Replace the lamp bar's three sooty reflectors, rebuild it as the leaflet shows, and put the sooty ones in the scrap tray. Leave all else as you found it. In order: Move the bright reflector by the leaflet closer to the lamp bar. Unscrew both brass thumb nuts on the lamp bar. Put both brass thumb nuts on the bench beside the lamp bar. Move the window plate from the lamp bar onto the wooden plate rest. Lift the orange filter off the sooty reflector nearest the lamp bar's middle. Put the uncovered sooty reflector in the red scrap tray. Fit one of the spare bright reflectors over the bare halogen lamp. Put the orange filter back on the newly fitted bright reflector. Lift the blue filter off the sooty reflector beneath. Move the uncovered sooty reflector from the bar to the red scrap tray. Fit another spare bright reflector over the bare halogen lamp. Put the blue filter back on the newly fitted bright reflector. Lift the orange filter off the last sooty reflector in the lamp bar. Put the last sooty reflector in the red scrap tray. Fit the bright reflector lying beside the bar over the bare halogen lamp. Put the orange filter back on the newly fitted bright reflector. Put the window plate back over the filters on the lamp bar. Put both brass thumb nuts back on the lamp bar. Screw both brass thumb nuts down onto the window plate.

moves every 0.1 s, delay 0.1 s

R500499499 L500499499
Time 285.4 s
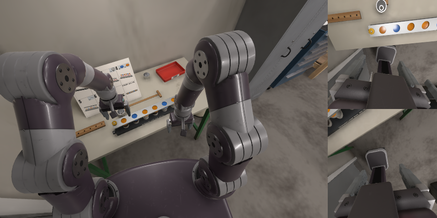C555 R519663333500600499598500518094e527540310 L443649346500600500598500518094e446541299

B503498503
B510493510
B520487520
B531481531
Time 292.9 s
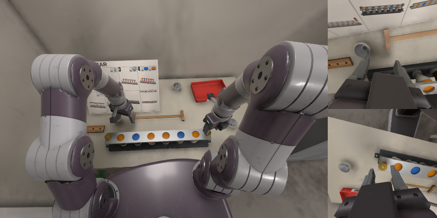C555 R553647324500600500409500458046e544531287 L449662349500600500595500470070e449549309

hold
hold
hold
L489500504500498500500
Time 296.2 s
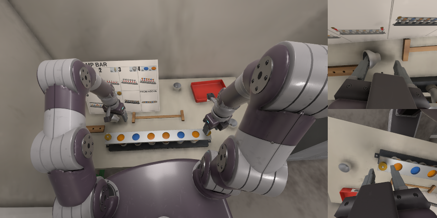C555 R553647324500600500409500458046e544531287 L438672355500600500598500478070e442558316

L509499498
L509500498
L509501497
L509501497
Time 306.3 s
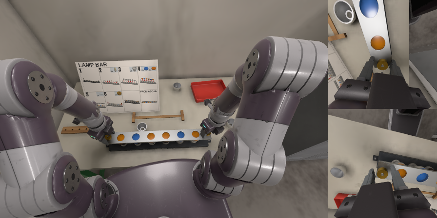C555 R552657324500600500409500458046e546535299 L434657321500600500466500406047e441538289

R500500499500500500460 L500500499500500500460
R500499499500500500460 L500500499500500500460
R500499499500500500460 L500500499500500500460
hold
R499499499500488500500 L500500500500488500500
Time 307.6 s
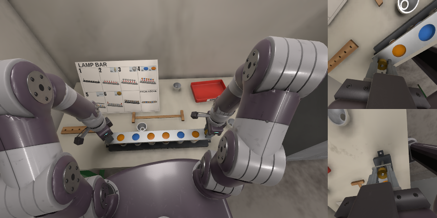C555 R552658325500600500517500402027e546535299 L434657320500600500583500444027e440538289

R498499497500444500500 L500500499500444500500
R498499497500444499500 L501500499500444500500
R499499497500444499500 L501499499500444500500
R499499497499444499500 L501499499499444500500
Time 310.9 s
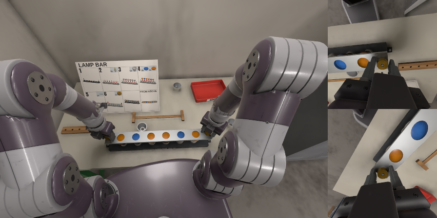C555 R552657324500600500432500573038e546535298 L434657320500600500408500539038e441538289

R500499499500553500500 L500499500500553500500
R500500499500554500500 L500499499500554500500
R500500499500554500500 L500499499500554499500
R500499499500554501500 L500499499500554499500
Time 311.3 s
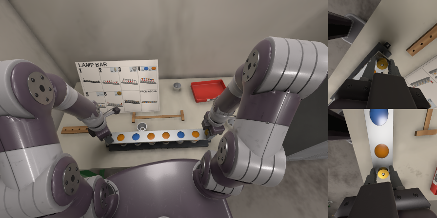C555 R552657324500600500504500600038e546535298 L434656320500600500462500592038e441538289

R500499500501553501500 L500500500500553500500
R500499500500553500500 L500500499500553500500
R500499499500554500500 L500499499500554500500e499499502
R500499499500554500500 L500499499500554500500
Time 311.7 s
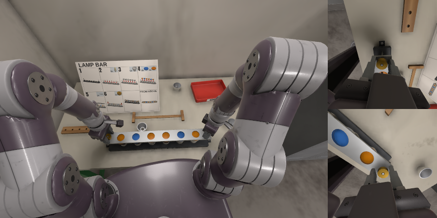C555 R552657324500600500566500575038e546535298 L434657321500600500529500596038e441538289

R500500499500554501500 L500500499500554500500
R500500500500553501500 L500500499500553500500
R500499500500553500500 L500499499500553500500
R500499499500553500500 L500499499500554500500
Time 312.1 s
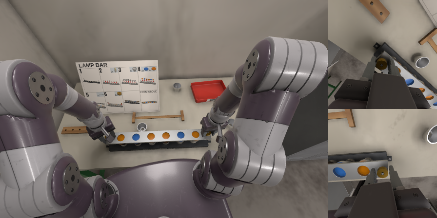C555 R552658324500600500600500497038e546536299 L434657321499600501592500539038e441538289

R499499499501554500500 L499499499499554500500
R499499499501554501500 L499499499499554500500
R500499499500554501500 L500499500500554499500
R500499499500554501500 L500499500500554499500
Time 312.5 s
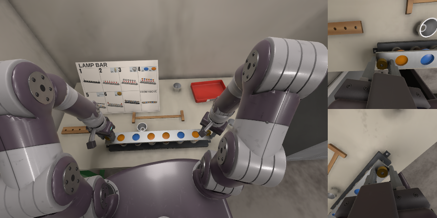C555 R552658324500600500568500427038e546536298 L434657321500600500592500461038e441538289

R500499500500553500500 L500499499500553500500
R500499500500553500500 L500500499501553500500
R500499499500554501500 L500500499501553500500
R500499499501554501500 L500499499500554500500
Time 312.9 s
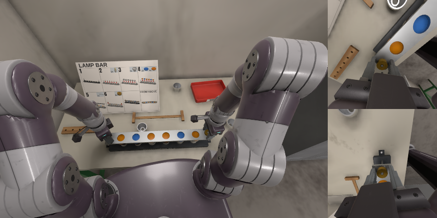C555 R552657324500600500496500400038e546536298 L434657321500600500538500408038e441538289

R500499499500553500500 L500499499500554500500
R500500499500553500500 L500499500500554500500
R500500499500554500500 L500499500500553500500
R500499499500554500500 L500499499500553500500
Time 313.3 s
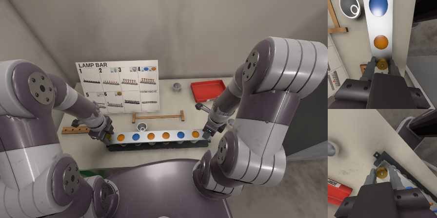C555 R552658324500600500427500432038e546536299 L434657321500600500462500408038e441538289

R500499500500554500500 L500499499500553500500
R500499500501542500500 L500500499500542500500
R499499499501521500500 L500500499500522500500
hold
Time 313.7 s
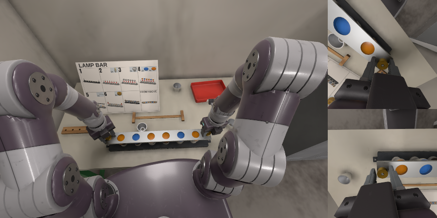C555 R552657324500600500401500483038e546535298 L434657320499600500417499444038e441538289

hold
hold
R501500499500500500462 L500499500501499499462
hold
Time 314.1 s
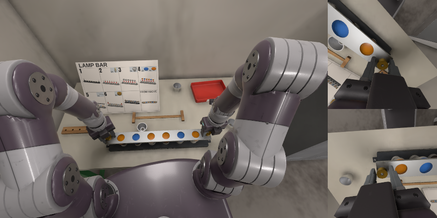C555 R552657324500600500401500483033e546535298 L434657321500600500417500444033e441538289

L499499499500500500500
R499499499
R499499499500488500500 L501499500500488500500
R499499499500467500500 L501499500500467500500
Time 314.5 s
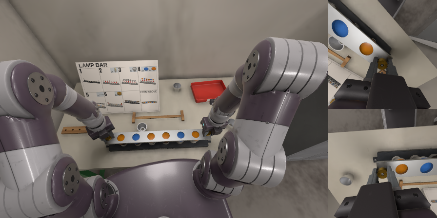C555 R552657324500600500403500478027e546535298 L434657320500600500421500439027e441538289

R499499499500452500500 L501499500500452500500
R499499499500446499500 L501499500500446500500
R499499499500445499500 L501499500500445500500
R498499499500446499500 L501499500500446500500
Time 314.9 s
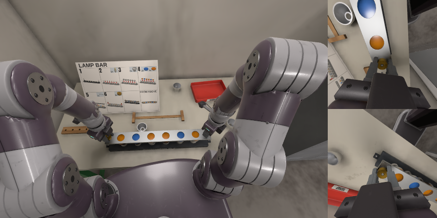C555 R552657325500600500443500418027e546536298 L434657320500600500482500402027e441538289

R498499499500446499500 L501499500500446500500
R498499498500445499500 L501499500500445500500
R498499498500445500500 L501499500500445500500
R498499498500445500500 L501499500500445500500
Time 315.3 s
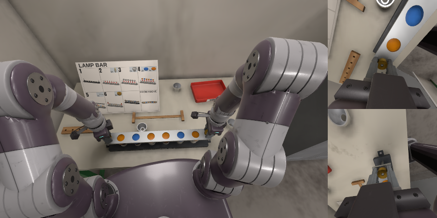C555 R552657325500600500517500401027e546536298 L434657320500600501556500417027e441538288

R498499497500445500500 L501499500499445500500
R498499497500445499500 L501499500499446500500
R498499497500446499500 L501499500500446500500
R498499496499446499500 L501499500500446500500
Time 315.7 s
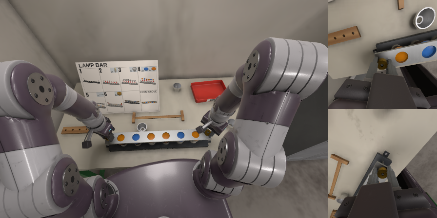C555 R552657325500600501576500435027e546536298 L434657320500600500596500472027e441538288

R498499496499446500500 L501499500500445500500
R499499496499445499500 L501499500500445500500
R499499496499445499500 L501499500500445500500
R499499496499446499500 L501499500500446500500
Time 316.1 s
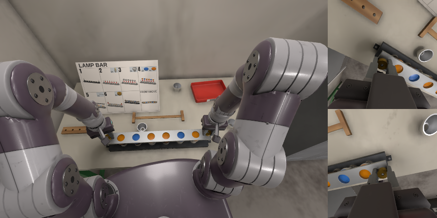C555 R552657325500600501600500507027e546536298 L434657320500600500588500548027e441538288

R500499496499445499500 L501499500500445500500
R500499496499445498500 L501499500500445500500
R500499496500445498500 L501499500500445501500
R501499496500445499500 L501499500500445501500
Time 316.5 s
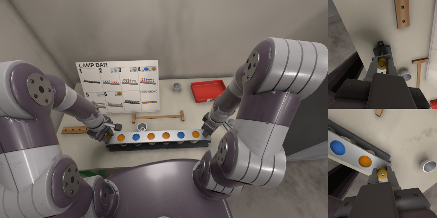C555 R552657325499600500557500582027e546536298 L434657320500600500518500598027e441538288

R501499497500446499500 L501499500500446500500
R501499497500446499500 L501499500500446500500
R501499497500445499500 L501499500500445500500
R501499498501445499500 L501499500500445500500
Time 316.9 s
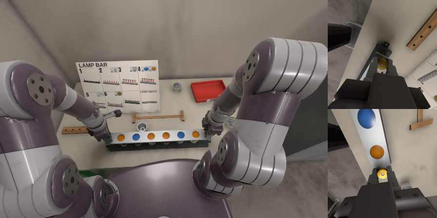C555 R552657325499600499483500599027e546536298 L434657320500600500444500583027e441538288

R501499498501446499500 L501499500500445500500
R501499498501446499500 L501499500500445500500
R501499499501457499500 L501499500500457500500
R501499499501478499500 L501499500500478500500
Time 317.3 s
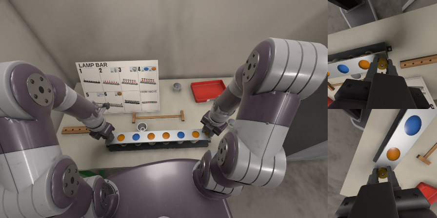C555 R552657324499600499422500562027e546536298 L434657320500600500403500524027e441538288

R501499499501493499500
hold
hold
R500499499500500500511 L501499500500500500511
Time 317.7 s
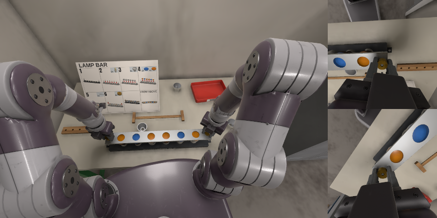C555 R552657324500600500418500558027e546536298 L434657320500600500402500519027e441538288

hold
hold
hold
R500499499501512500500 L500499499500511500500
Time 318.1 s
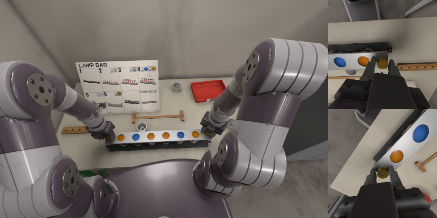C555 R552657324500600500418500558038e546536298 L434657321500600500402500519038e441538288

R500499499501533500500 L500499499500532500500
R500499499500548500500 L500500499500548500500
R500499500500553500500 L500500499500553500500
R500500500500554500500 L500499500500554500500
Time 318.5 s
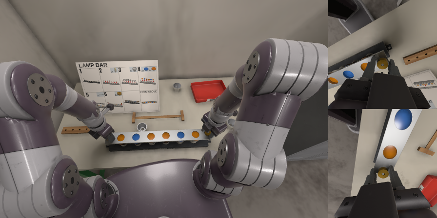C555 R552657324500600500456500590038e546535297 L434657321500600500423500563038e441538288

R500500499500554501500 L500499500500554500500
R500499499500553501500 L500499499500554500500
R500499499500553500500 L500500499500554500500
R500499499500553500500 L500500499500553499500
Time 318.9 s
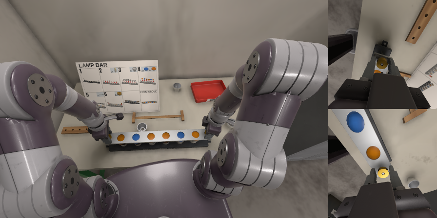C555 R552657324500600500532500595038e546535297 L434656321499600500491500600038e441538288

R500500499500554501500 L499499499500553499500
R500500500500554501500 L499499499500553500500
R500499500500554501500 L500499499500554500500
R500499499500553500500 L500500500500554500500
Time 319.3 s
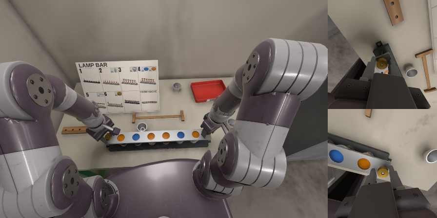C555 R552657325500600500594500535038e546536298 L434656320500600500571500571038e441538288

R500499499500554500500 L500500500500554500500
R500500499500554501500 L500500499500553500500
R500499499500554501500 L500499499500553500500
R500499499500553500500 L500499499500554500500
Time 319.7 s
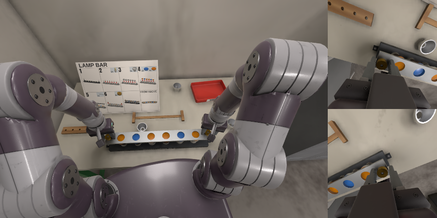C555 R552657324500600500591500458038e546536298 L434657321500600500600500500038e441539288

R500499500500553500500 L500499499500554500500
R500500500501554501500 L500499499500553500500
R500500499501554501500 L500499499500553500500
R500499499500554500500 L500500499500554500500
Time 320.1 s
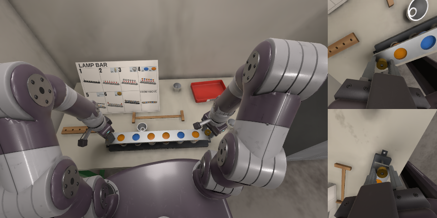C555 R552657325500600500544500410038e546536298 L434656321500600500577500437038e441538288

R500499499500553500500 L500500499500554500500
R500499500500553501500 L500499500500554500500
R500499499500554501500 L500499500500554500500
R500499499500554500500 L500499499501554500500
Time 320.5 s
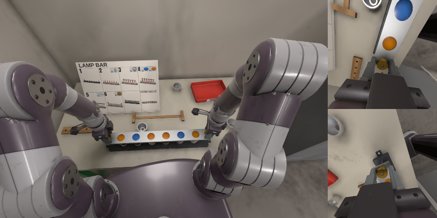C555 R552657325500600500468500405038e546536298 L434656321500600500509500400038e441539288

R500500499500553500500 L500500499501553500500
R500500500501554500500 L499499499500553500500
R500500500501554500500 L500499499500554500500
R499499499500542500500 L500499499500542499500
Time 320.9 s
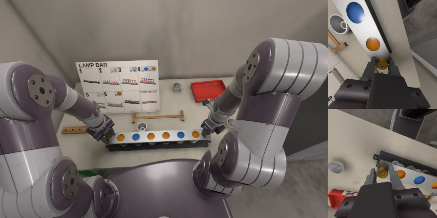C555 R552657325500600500406500465038e546536298 L434656321499600500429500429038e441538288

R500499499500521500500 L500500499500521500500
R500499499
L500500499500500500500
hold
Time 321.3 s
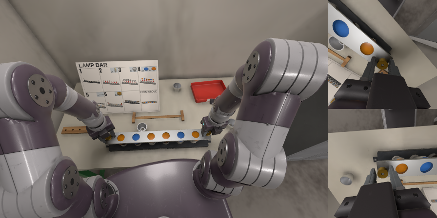C555 R552657324500600500401500483038e546535298 L434657320500600500417500444038e441539288

hold
R500499500500500500462 L500499500500500500462
hold
hold
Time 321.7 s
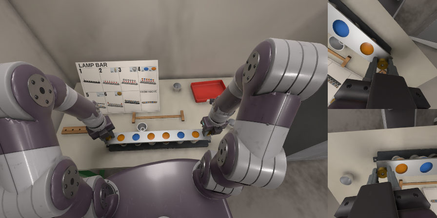C555 R552657325500600500401500483027e546536298 L434657321500600500417500444027e441539288

hold
R500500499500488500500 L501499500500488500500
R500499499500467500500 L501499500500467500500
R500499499500452500500 L501499500500452500500
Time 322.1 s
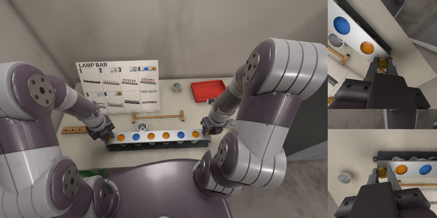C555 R552657325500600500407500463027e546535298 L434657320500600500431500428027e441539288

R500499499500447500500 L501499500500446500500
R500499499500446499500 L501499500500445500500
R500499499500446499500 L501499500500446500500
R499499499500446499500 L501499500500446501500
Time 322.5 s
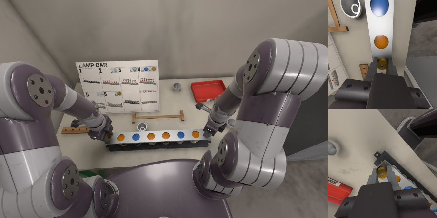C555 R552657325500600500460500408027e546536298 L434657320500600500501500400027e441539288

R499499499500446499500 L501499500500445501500
R499499498500446499500 L501499500500445500500
R499499498500446499500 L501499500500446500500
R499499498500446499500 L501499500500446500500
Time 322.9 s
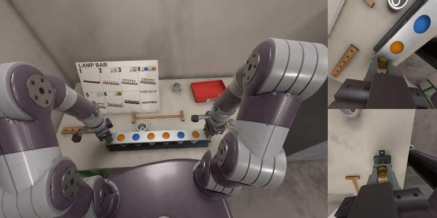C555 R552657325500600500536500407027e546535297 L434657320500600500571500430027e441539288

R499499498500446500500 L501499500500445500500
R499499498500446500500 L501499500500445500500
R500499498500446499500 L501499500500445500500
R500499497500446499500 L501499500500446500500
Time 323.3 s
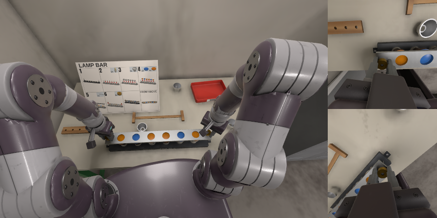C555 R552657325500600500587500451027e546535297 L434656320500600500600500491027e441539288

R500499497500446499500 L501499500500446500500
R500499497499446499500 L501499500500445501500
R500499497499446499500 L501499500500445501500
R500499497500446499500 L501499500500446500500
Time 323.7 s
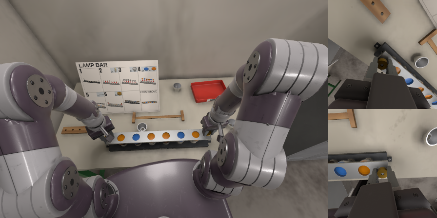C555 R552657325499600500593501537027e546536297 L434656320500600500570500572027e441539288

R501499497500446499500 L501499500500446500500
R501499497500446498500 L501499500500445501500
R501499498500446498500 L501499500500445501500
R501499498500446499500 L501499500500445500500
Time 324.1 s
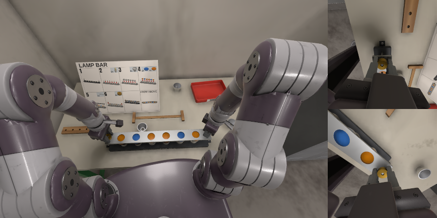C555 R552657325499600500540501592027e546536298 L434656320500600500499500600027e441538288

R501499498501446499500 L501499500500446500500
R501499498501446499500 L501499500500446500500
R501499498501446499500 L501499500500445500500
R501499498501446499500 L501499500500445500500
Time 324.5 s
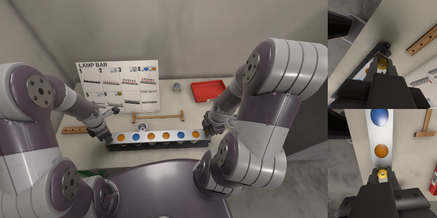C555 R552657325499600499463500593027e546536297 L434656320500600500428500570027e441538287

R501499499501447499500 L501499500500446500500
R501499499501458499500 L501499500500457500500
R501499499501478499500 L501499500500478500500
hold
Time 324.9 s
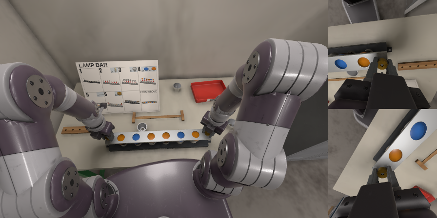C555 R552657325500600500419500559027e546536297 L434656320500600501402500521027e441538287

hold
R501499499500501500511 L501499500500499500511
hold
hold
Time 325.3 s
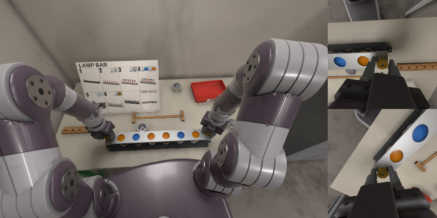C555 R552657324500600499419500558038e546535297 L434656321500600501402500518038e441538287

hold
R500500499501503500500 L500499499500504500500
R500500499500521500500 L500499499500522500500
R500499500500541500500 L500499499500542500500
